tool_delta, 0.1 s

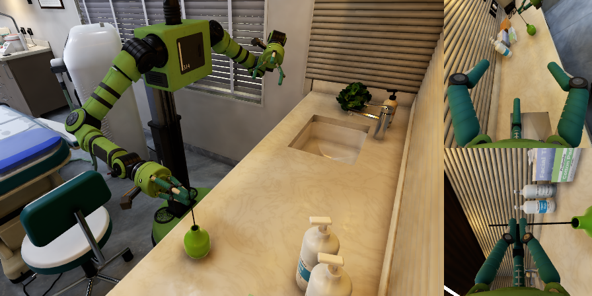R -106 427 446, 79 -1 -61, -30 87 -40, 7. L 156 307 943, -27 36 -89, -88 28 38, 102. Camera 1474, -3 55 84, 100 5 0

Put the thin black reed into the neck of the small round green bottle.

R483529499500500500493 L500500500
